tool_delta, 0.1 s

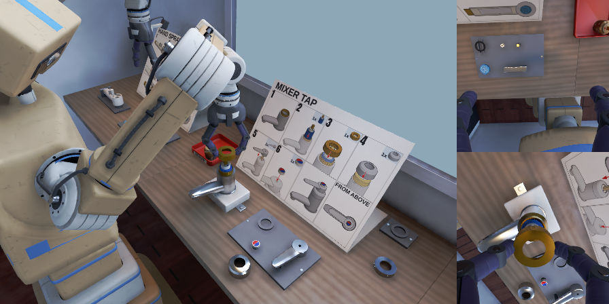R -4 513 660, -1 100 -1, 98 1 18, 39, tips 0 -27 145, 0 29 146. L -248 407 929, 0 100 0, 64 0 -77, 126, tips 0 75 146, 0 -74 147. Base. Camera 677, 0 62 79, 100 0 0

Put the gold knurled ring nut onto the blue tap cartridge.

R501500512499501497485t500527489i500460482 L500500500500500500500 B500500500
